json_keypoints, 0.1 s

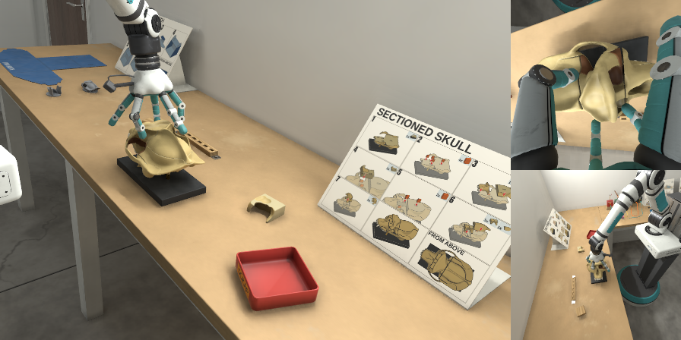R 565 86 1025, 3 -19 -98, 96 27 -2, 92, tips 0 -54 146, 113 -36 129, 32 44 146, -32 44 146, -110 -36 132. Base. Camera -46 -749 1461, 69 56 -46, 67 -74 11
{"arm": {"points": [561.9, 108.6, 1142.8, 511.5, 70.9, 1026.2, 619.5, 101.7, 1023.7], "thumb": [0.0, -53.8, 146.1], "index": [112.6, -36.4, 129.2], "middle": [32.2, 43.9, 146.5], "ring": [-31.9, 43.9, 146.4], "little": [-109.9, -35.9, 131.9]}, "base": [0.0, 0.0, 0.000]}

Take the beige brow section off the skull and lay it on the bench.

{"arm": {"points": [564.6, 107.2, 1141.9, 512.6, 70.4, 1025.7, 620.9, 100.3, 1022.1], "thumb": [0.0, -54.0, 146.1], "index": [112.2, -36.3, 129.1], "middle": [32.3, 43.8, 146.0], "ring": [-31.6, 43.4, 146.4], "little": [-113.0, -36.3, 128.8]}}
